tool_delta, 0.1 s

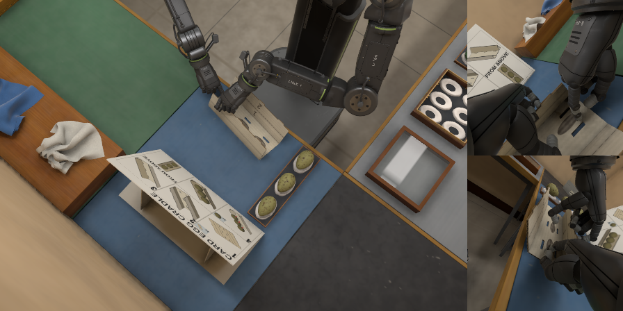R -58 1412 696, 2 100 -2, 50 -3 -87, 0, tips 28 66 79, 24 92 102, 5 34 54, -8 32 49, -18 31 46. L -5 1375 623, -3 100 -2, 83 4 55, 29, tips 13 -10 91, 13 -67 91, 5 -37 63, -8 -34 55, -18 -33 50. Base. Camera 1419, 1 95 31, 100 -1 0

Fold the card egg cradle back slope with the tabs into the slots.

R498498505503499501500t500500500i495491503m500499500r500500500l500500500 L502510507499500500499t500500500i500501500m499500500r500500500l500500499 B500500500
